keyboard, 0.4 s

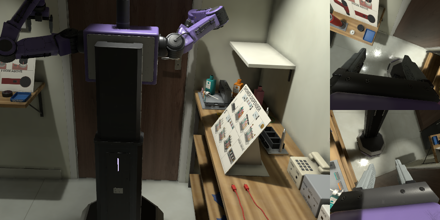R 99 480 1991, -46 78 -43, -88 -45 13, 52. L -632 378 1788, -15 90 41, 98 7 21, 94. Base. Camera 828, 2 41 91, 100 -5 0

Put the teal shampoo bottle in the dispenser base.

R> d47 f38 w18 i14 q22 l3
